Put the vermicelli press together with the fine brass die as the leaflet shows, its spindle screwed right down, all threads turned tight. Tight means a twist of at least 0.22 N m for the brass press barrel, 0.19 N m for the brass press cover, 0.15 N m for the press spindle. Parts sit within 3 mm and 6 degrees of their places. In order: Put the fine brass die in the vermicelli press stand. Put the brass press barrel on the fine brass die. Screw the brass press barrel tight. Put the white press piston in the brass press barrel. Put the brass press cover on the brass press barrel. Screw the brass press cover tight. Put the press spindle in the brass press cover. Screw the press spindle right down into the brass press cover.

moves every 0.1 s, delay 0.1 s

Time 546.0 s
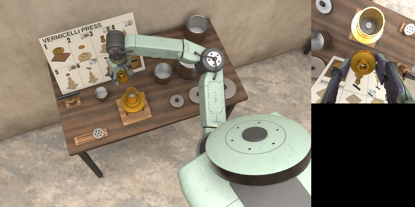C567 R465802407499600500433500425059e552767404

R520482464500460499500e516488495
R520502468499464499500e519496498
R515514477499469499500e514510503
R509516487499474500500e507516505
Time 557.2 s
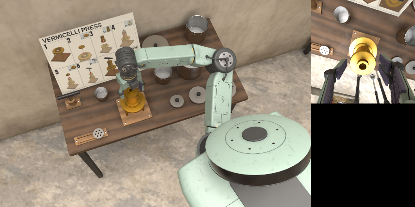C567 R474806392500600500567500574075e561768404

R500500500500437500500e499500500
R500500500500437500500e500500500
R500500500500438500500e499503501
R501500500500439500500e501498499
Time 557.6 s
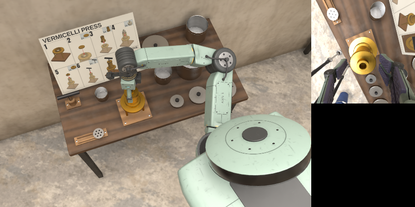C567 R474806392500600500483500599075e560768404

R501500500500438500500e500503501
R500500500500438500500e501500500
R499500500500438500474e500502501
R500500500500437500500e501497499
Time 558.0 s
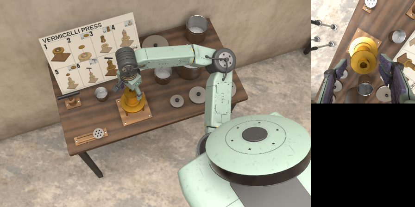C567 R474806392500600500413500549075e560768404

R500500500500441500500e501499500
R500500500500462500500
R500500500500485500500
hold
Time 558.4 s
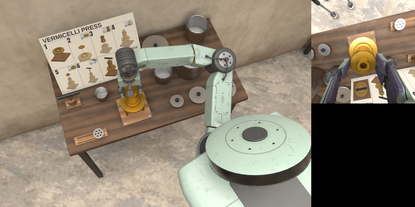C567 R474806391500600500401500484059e560768404

hold
hold
hold
R500501500500526500500e504487495
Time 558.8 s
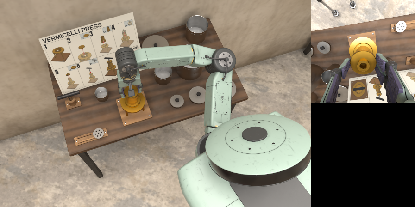C567 R474806391500600500401500483058e560768404

R500501500500551500500
R500501500500562500500
R500501500500562500500e505484492
R500501501500561500500e502493496
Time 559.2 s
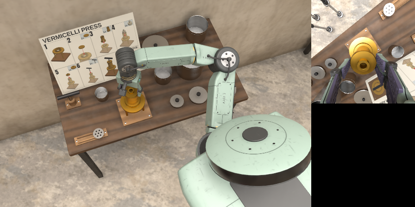C567 R474806391500600500413500549058e563760401

R500501501500563500500e500501500
R500501501500562500500e499502501
R500501501500563500500e500500500
R500500501500563500500e500501501
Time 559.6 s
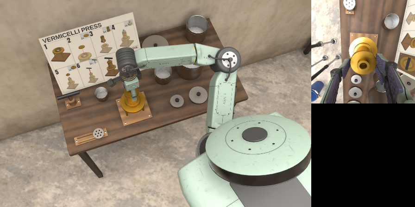C567 R474806391500600500484500599058e563759400

R500500501500562500500e500498499
R500500501500562500500e500500500
R500500501500563500500e500499499
R500500501500562500500e500500500
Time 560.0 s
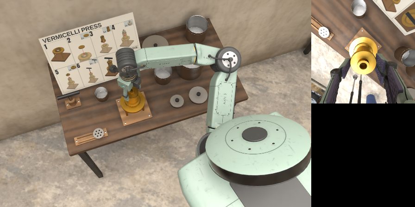C567 R474806391500600500567500574058e563759400

R501500501500563500500e499504502
R501500501500562500500e500501501
R501500501500561500500e500500500
R501500501500562500500e501500500
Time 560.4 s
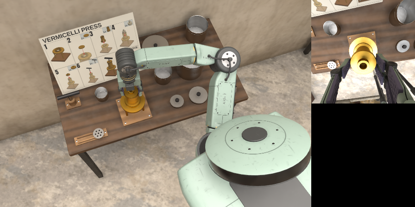C567 R474806391500600500600500494058e563759400

R501500501500563500500e501499499
R501500501500563500500
R501500501500558500515e504481490
R501500501500538500509
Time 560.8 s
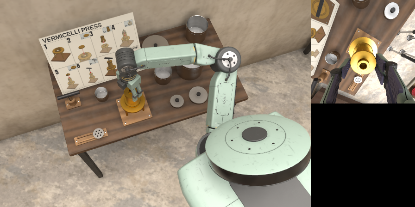C567 R474806391500600500558500418058e564755398

hold
R501500500500502500500
R500500500500496500507
R500500500500477500500
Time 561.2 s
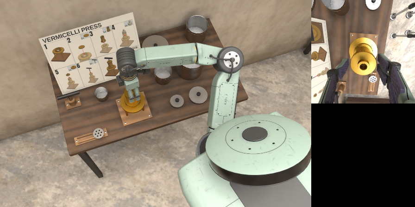C567 R474806392500600500538500408068e564754397

R500500500500456500500
R500500500500446500500
R500500500500443500500e494526512
R500500500500443500500
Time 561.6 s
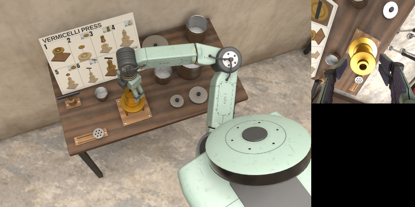C567 R474806392500600500585500447075e562762402

R500501500501443500500
R500500500501443500500e497509504
R500500500500443500500e498505502
R500499500500443500500e500497499
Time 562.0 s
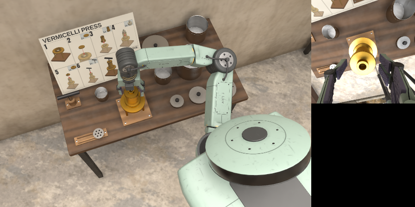C567 R474806392500600500596500527075e561768404

R500500500500443500500
R500500500500443500500e500497499
R499500499500442500500
R500500500500443500500e501497499
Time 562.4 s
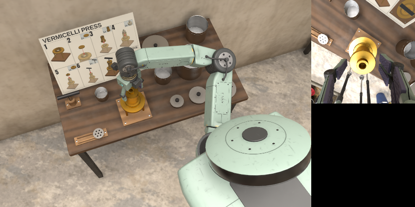C567 R474806392500600500546500589075e560768404

R500500500500442500500e500500500
R500500500500444500500e501497499
R500500500500443500500e499503501
R500500500500444500500e501498499
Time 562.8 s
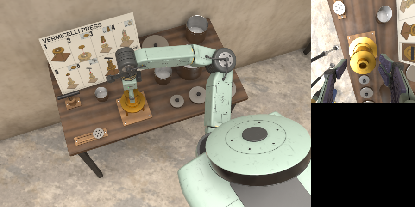C567 R474806391500600500466500594075e560768404

R500500500500443500500e500502501
R500500500500443500500e501497499
R500500500500442500500e500502501
R500500500500443500500e501498499
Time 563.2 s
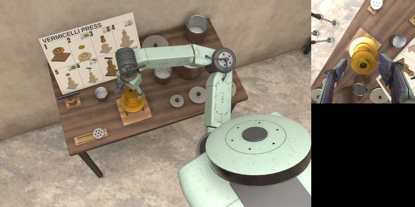C567 R474806391500600500408500539075e560768404

R500500500500443500474e499503501
R500500500500443500500e501498499
R500500500500447500500e500500500
R500500500500465500500
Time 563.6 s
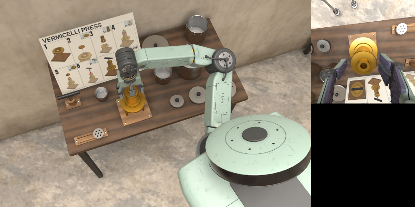C567 R474806391500600500409500459068e560768404

R500500500500487500500
hold
hold
hold
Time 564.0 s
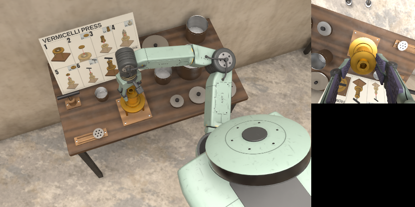C567 R474806391500600500419500441059e560769404

hold
R500500500500523500500
R500500500500546500500
R500500500500557500500
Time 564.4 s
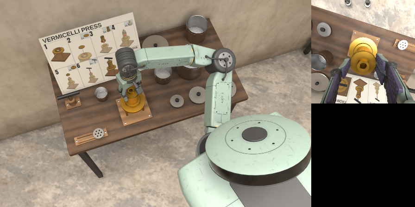C567 R474806391500600500409500459059e561765403

R500500501500558500500
R500500501500557500500e503488495
R500500501500558500500e502492496
R500500500500557500500e500499499
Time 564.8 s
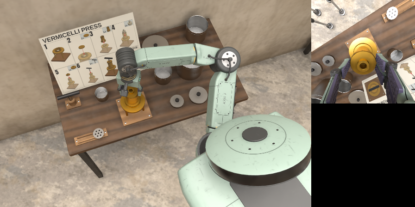C567 R474806391500600500408500539059e563760401

R501500500500557499500e500499499
R501500500500558499500e499501501
R501500500500557499500e500497499
R501501500500557500500e500499500
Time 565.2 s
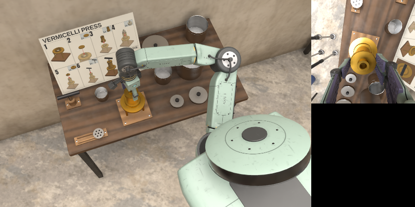C567 R474806391500600500467500594059e563759400

R501501500500557500500e500503501
R501501500500557500500e500501500
R501501500499556500500e499503501
R501501500499557500500e500498499
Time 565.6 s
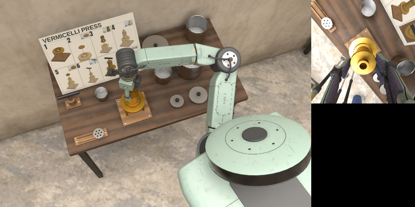C567 R474806391500600500546500589059e563759400

R501500500499558500500e500501501
R501500501500558500500e500500500
R501500501500558500500e500503501
R501500501500558500500e500504502
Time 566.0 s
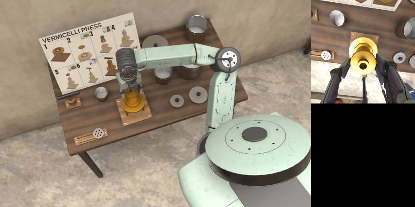C567 R474806391500600500596500527059e563759400

R501500501500558500500e500500500
R501500501500557500500e501499500
R501500501500557500500e501497498
R501500501500558500500
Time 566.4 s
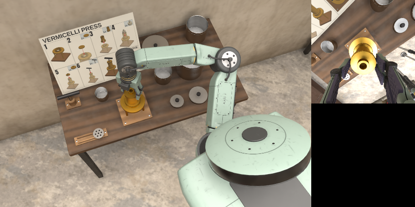C567 R474806391500600500585500447059e563759400

R501500501500554500500
R501500500500537500500e503486493
R499500500500516500500
R499500500500506500500
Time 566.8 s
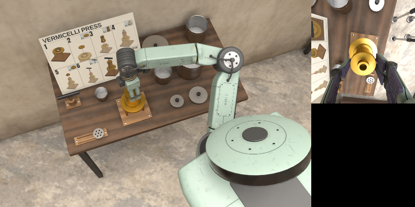C567 R474806391500600500541500409059e564754398

hold
R500500500500502500515
R500500500500500500509
hold
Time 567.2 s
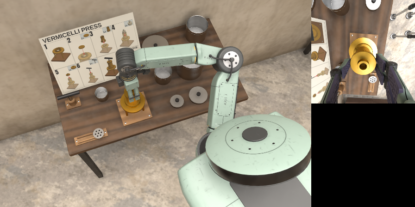C567 R474806391500600500538500408063e564754398

hold
hold
hold
R499487501500501500500
R496475501500501500468
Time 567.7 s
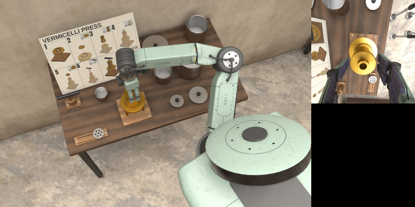C567 R474806391500600500538500408068e563753397

R479472502
R460481503500501500500e457501504
R447496504e445514509
R443508505500501500500e442516506
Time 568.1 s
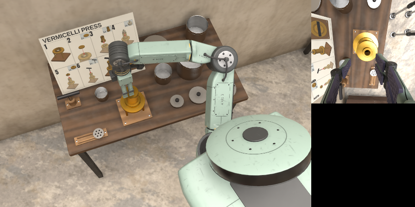C567 R463796392500600500537500407050e548753398

R442514506
R440516506501502501500
R440519505
R443521505501502501500
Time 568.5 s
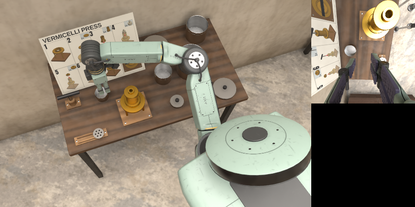C567 R439802395501600499535499406036e524758396

R443522506
R445523507501501501500
R449525505501501501500
R453526504
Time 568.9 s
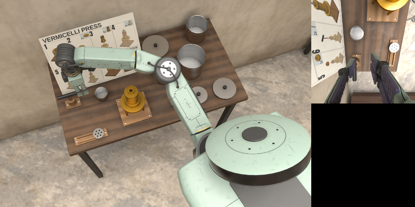C567 R416810397501600499533499406036e501766387

R464523503501501501500
R478519502
R490511502
hold
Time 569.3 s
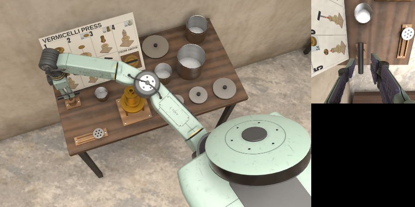C567 R403819397501600499532499405036e490772380

hold
hold
R498511501
R497523502
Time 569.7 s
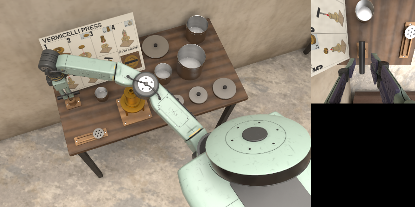C567 R403820398500600500532500405036e490772380

R498529502500501500500
R499525501500501500472
R500518501
R500510501
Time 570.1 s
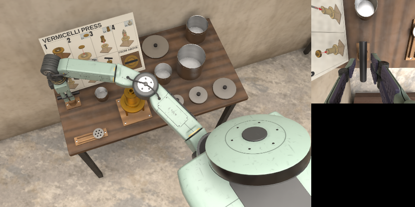C567 R402830398500600499531499405032e490777382

hold
hold
R500500499
hold
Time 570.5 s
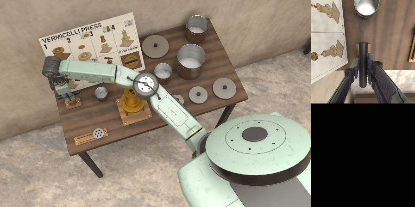C567 R402832399500600500531500405017e490778383

R500499499
R500494500
R500486500
R499476500
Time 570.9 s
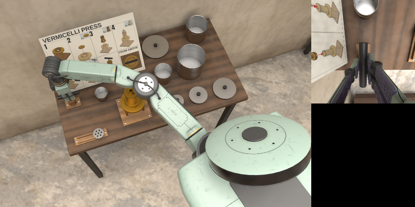C567 R402831399500600500531499405016e490776382

R499470500
R500469500
R500474499
R500484499
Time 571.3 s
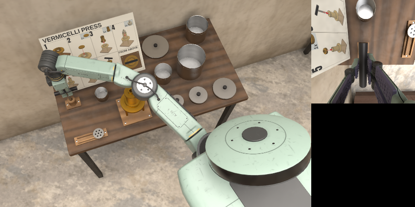C567 R402819398500600500532500405016e488772378

hold
hold
hold
R512495498500492500500
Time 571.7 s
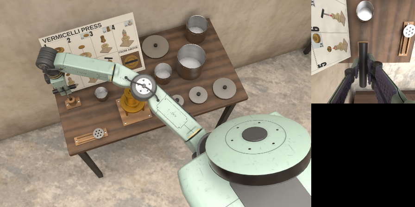C567 R402816398500600500531499405016e488771378

R525489497500483500500
R539479497500477501500
R546472495500473500500
R548467494499470499500
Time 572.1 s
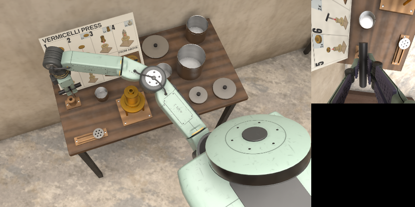C567 R413810397499600501554501416016e505764389

R548465495499467499500
R548465496499465499500
R548465497500464499500
R548466497500464499500
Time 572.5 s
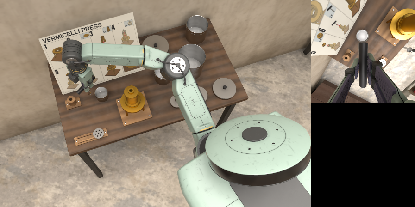C567 R433796395499600500586501450016e523757395

R550466497499463499500
R551470496499464499500
R553473496499464499500
R552481495500467499500
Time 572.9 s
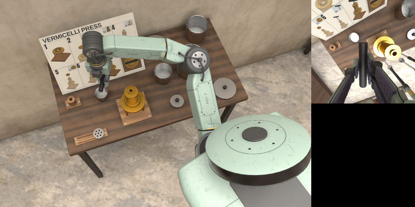C567 R453783394499600500600501500016e541754398

R548488495500471499500
R539496496500475499500
R528501497499479499500
R515503499499487499500
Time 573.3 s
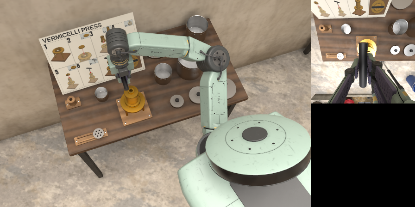C567 R471779392499600501593501538016e554757400

hold
hold
hold
R500504499
